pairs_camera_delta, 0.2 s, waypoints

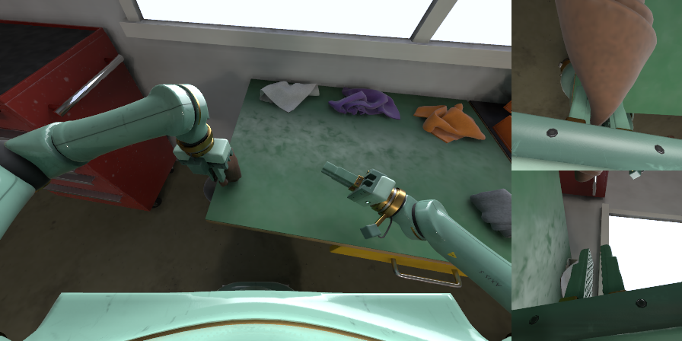R 174 -3 444, -80 -50 33, -20 -30 -93, 12. L -99 15 478, 14 56 82, 97 9 -23, 12. Base. Head 0 57. Camera 1281, 0 -54 -84

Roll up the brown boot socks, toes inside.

R: position x=+0 y=+0 z=+0 | L: position x=+5 y=+10 z=+13 rotation rx=-1.0 ry=+4.8 rz=-3.7 grip=-5 | base forward=+0 left=+0 turn_left=+0.0 | head pan=+0.2 tilt=-0.1
